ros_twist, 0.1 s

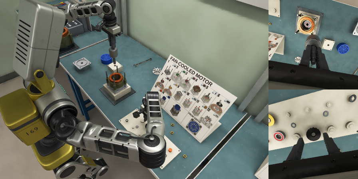R 408 -277 55, 0 0 -100, 0 100 0, 53. L 467 116 326, 0 0 -100, 0 100 0, 15. Base. Camera 23 -614 863, 43 53 -73, 77 -64 0

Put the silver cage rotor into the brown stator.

right_twist: {linear: {x: 0.000, y: 0.000, z: 0.000}, angular: {x: 0.00, y: 0.00, z: 0.00}}
right_gripper: {position: 0.053}
left_twist: {linear: {x: -0.062, y: -0.108, z: -0.116}, angular: {x: 0.00, y: 0.00, z: 0.00}}
left_gripper: {position: 0.000}
cmd_vel: {linear: {x: 0.000, y: 0.000}, angular: {z: 0.00}}
